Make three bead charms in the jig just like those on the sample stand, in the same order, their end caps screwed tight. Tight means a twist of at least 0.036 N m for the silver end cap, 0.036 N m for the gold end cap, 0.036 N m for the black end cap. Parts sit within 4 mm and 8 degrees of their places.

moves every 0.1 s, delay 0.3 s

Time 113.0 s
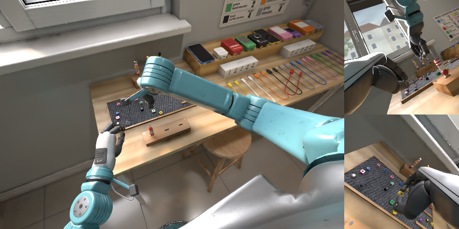C553 R480608345500600500461500592003t518533606i518559608m506544565e558586316 L460614319511559580517578440002t515462624i521445625m504444625e434609197

R501494489500483500500
R502495489499483500500e514492504
R503496489499483500500
R502496489500484500500
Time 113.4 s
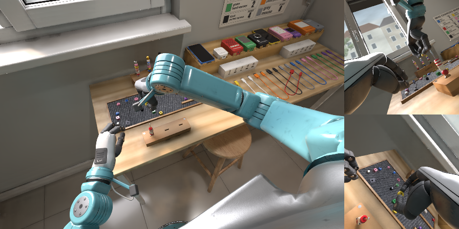C553 R481606341500600500442500582003t518533606i518559608m506544565e564584316 L460614319511559580517578440002t515462624i521445625m504444625e434609197

R502497488500484500500
R501498487500483500500
R502499486499483500500
R502500484499483500500
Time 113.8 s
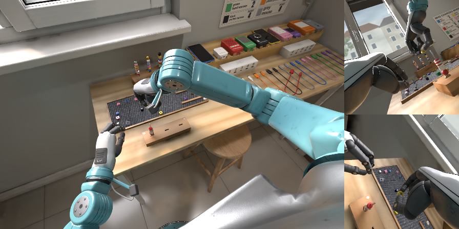C553 R482604336500600501422500563003t518533606i518559608m506544565e569582318 L460614319511559580517578440002t515462624i521445625m504444625e434609197

R501500484500484500500
R501502483500485500500
R502504483500487500500
R503504486499491500500
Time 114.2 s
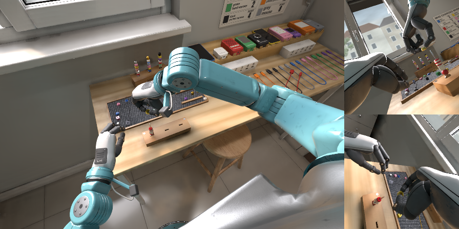C553 R482603330500600500409500542003t518533606i518559608m506544565e573580318 L460614319511559580517578440002t515462624i521445625m504444625e434609197

R502503490499494500500
R501501495
hold
Ri501496497m500501499
